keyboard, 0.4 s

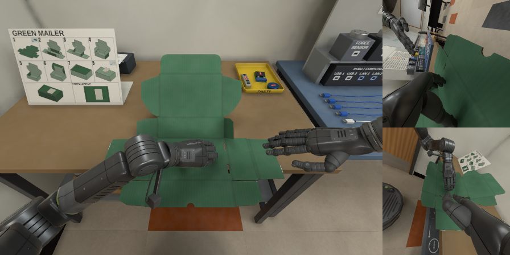R 289 379 220, 0 100 0, -91 0 42, 42, tips 56 91 68, 27 144 97, 5 153 102, -18 144 98, -39 125 84. L 12 467 305, 6 81 58, -100 5 3, 88, tips 9 3 125, 19 -101 125, 4 -98 125, -13 -102 122, -28 -100 104. Base. Head 0 37. Camera 1261, 0 73 69, 100 0 0

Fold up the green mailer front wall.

R> thumb 1 0 0 L> w14 thumb 0 6 0 index 0 -4 0 middle 0 -2 0 B -10 0 0.0
